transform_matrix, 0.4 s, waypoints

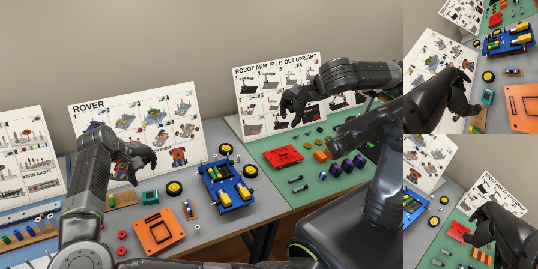R 424 -129 243, 0 0 -100, 99 -11 0, 18, tips 15 24 124, 15 70 125, 7 43 74, -10 40 66, -21 39 59. L 528 315 129, 0 0 -100, -48 88 0, 41, tips 15 -8 124, 15 -85 126, 6 -44 74, -10 -40 66, -21 -39 60. Base. Camera -50 439 758, 67 -37 -64, -48 -88 0
right matrix: 0.109 0.994 0.001 0.424 0.994 -0.109 0.001 -0.129 0.001 0.001 -1.000 0.243; gripper: 0.018; thumb: 0.015 0.024 0.124; index: 0.015 0.070 0.125; middle: 0.007 0.043 0.074; ring: -0.010 0.040 0.066; little: -0.021 0.039 0.059
left matrix: -0.880 -0.475 0.000 0.528 -0.475 0.880 -0.002 0.315 0.001 -0.002 -1.000 0.129; gripper: 0.041; thumb: 0.015 -0.008 0.124; index: 0.015 -0.085 0.126; middle: 0.006 -0.044 0.074; ring: -0.010 -0.040 0.066; little: -0.021 -0.039 0.060
base: 0.000 0.000 0.000

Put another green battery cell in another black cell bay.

right gripper: 0.019; thumb: 0.015 0.023 0.124; middle: 0.006 0.043 0.074; little: -0.021 0.039 0.060
left matrix: -0.586 -0.810 0.000 0.540 -0.810 0.586 0.003 0.369 -0.002 0.002 -1.000 0.120; gripper: 0.042; index: 0.015 -0.086 0.125; middle: 0.006 -0.044 0.075
